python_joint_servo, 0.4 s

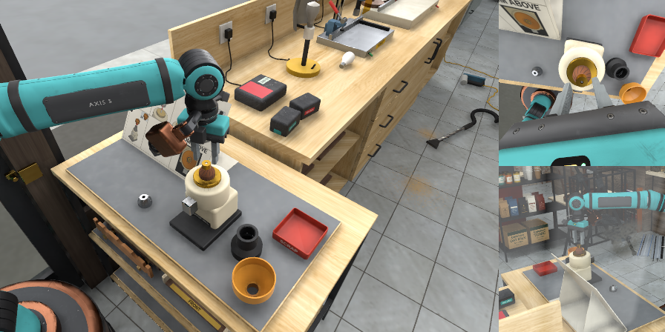R joints 41 6 82 0 92 128, 562 -431 262, 0 0 -100, 20 -98 0, 38. Camera 60 -781 807, 66 30 -69, 45 -89 4
arm.servo_j([0.711, 0.111, 1.428, 0.000, 1.598, 2.234])
arm.gripper.move(0.038)

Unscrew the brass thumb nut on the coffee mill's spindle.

arm.servo_j([0.712, 0.107, 1.473, 0.000, 1.557, 2.233])
